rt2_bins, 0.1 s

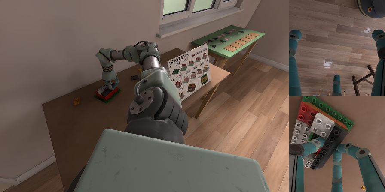R 388 -630 828, 0 0 -100, -95 31 0, 20, tips 0 -35 148, 7 6 146, -8 6 147. L 51 607 1086, 0 0 -100, 0 -100 0, 142, tips 0 82 147, 71 -41 147, -71 -41 147. Base. Head -78 47. Camera 41 -78 1402, 14 -66 -73, -98 -21 0

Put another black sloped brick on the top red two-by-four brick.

0 128 128 126 128 128 128 245 128 128 128 128 128 128 128 128 128 128 128 128 128 128 128 0 128 128 128 128 128 128 128 128 128 128 128 128 128 128
